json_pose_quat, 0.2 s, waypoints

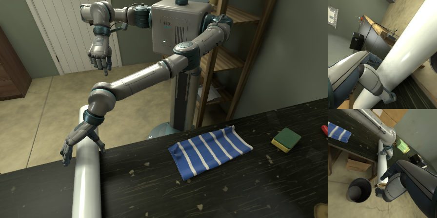R 467 -148 1016, 0 1 -100, 94 35 0, 11, tips 15 26 122, 15 68 123, 6 36 87, -8 31 78, -18 32 70. L 767 -29 875, 26 27 -93, -70 72 1, 93, tips 15 10 122, 21 -103 119, 4 -105 122, -13 -106 119, -29 -102 98. Camera 950 369 1410, -65 -34 -68, -46 89 0
{"right": {"position": [0.467, -0.148, 1.016], "rotation": [0.002, -0.572, -0.820, -0.003], "gripper": 0.011, "thumb": [0.015, 0.026, 0.122], "index": [0.015, 0.068, 0.123], "middle": [0.006, 0.036, 0.087], "ring": [-0.008, 0.031, 0.078], "little": [-0.018, 0.032, 0.070]}, "left": {"position": [0.767, -0.029, 0.875], "rotation": [0.175, -0.370, 0.909, 0.076], "gripper": 0.093, "thumb": [0.015, 0.010, 0.122], "index": [0.021, -0.103, 0.119], "middle": [0.004, -0.105, 0.122], "ring": [-0.013, -0.106, 0.119], "little": [-0.029, -0.102, 0.098]}}

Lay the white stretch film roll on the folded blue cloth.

{"right": {"thumb": [0.015, 0.027, 0.122], "ring": [-0.008, 0.031, 0.077]}, "left": {"position": [0.768, -0.030, 0.857], "rotation": [0.177, -0.371, 0.908, 0.075], "ring": [-0.012, -0.105, 0.119]}}
